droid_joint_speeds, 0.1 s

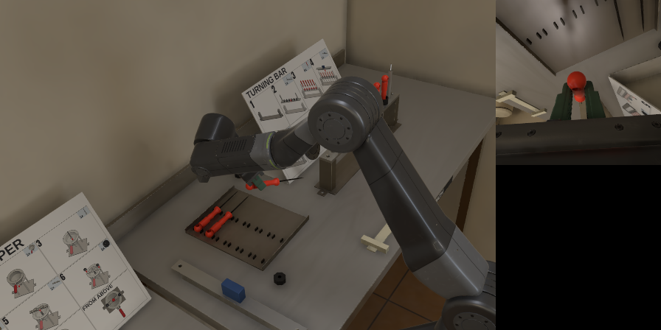R joints -48 45 67 -26 79 127, 551 311 147, 21 -42 -88, 94 33 7, 16. Torso joints 405. Base. Camera -460 473 962, 80 -11 -59, -20 -98 -9

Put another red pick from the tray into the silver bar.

[0.36, -0.29, -0.15, 0.48, 0.21, -0.04, 0.92, 0.000, 0.000, 0.000, 0.00]
